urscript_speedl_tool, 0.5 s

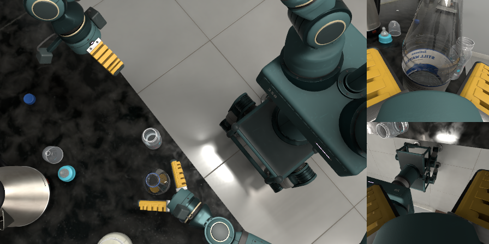R -188 708 300, 30 93 -21, -69 36 63, 87. L -74 841 28, -77 9 63, 63 0 78, 87. Camera 950, 0 98 21, 100 0 0

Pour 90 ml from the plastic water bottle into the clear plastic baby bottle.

speedl(in_tool([0.000, 0.000, 0.000, 0.00, 0.00, 0.00]), a=5) # right
rq_move(1) # right
speedl(in_tool([0.014, 0.000, -0.171, 0.00, 0.00, 0.00]), a=5) # left
rq_move(0) # left
